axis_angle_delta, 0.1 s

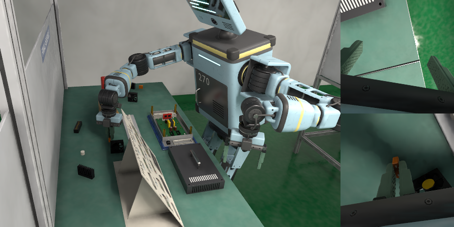R 572 -111 43, 0 1 -100, -80 60 1, 8. L 262 451 184, 1 1 -100, -74 68 0, 110. Base. Camera 925 1047 806, -45 -76 -46, -88 48 6

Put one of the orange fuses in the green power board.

right position: -1.4 0.4 3.8; rotation: 0.00 0.00 1.00 1.5; gripper: 0.0
left position: 0.0 0.0 0.0
base: 0.0 0.0 0.0
